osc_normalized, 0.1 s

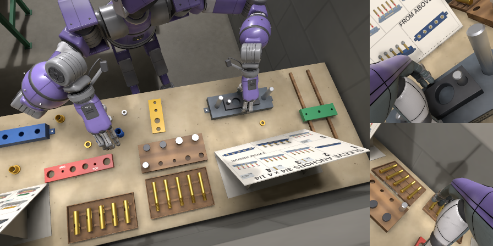R 480 -227 249, 0 0 -100, 100 0 0, 96, tips 15 -12 123, 21 106 124, 4 106 125, -13 107 122. L 509 299 48, 0 4 -100, -98 21 1, 76, tips 15 -1 124, 24 -92 125, 6 -92 125, -10 -40 66. Base. Camera 748 -120 920, -27 16 -95, 41 91 4

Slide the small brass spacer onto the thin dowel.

[0.000, 0.000, 0.000, 0.000, 0.000, 0.000, -1.00, 0.000, 0.000, 0.000, 0.000, 0.000, 0.000, 0.000, 0.000, 0.000, 0.000, 0.000, 0.000, 0.000, 0.000, 0.044, 0.000, 0.000, 0.000, -0.57, 0.000, 0.000, 0.000, 0.000, 0.000, 0.000, 0.000, 0.000, 0.000, 0.000, 0.000, 0.000, 0.000, 0.000, 0.000]
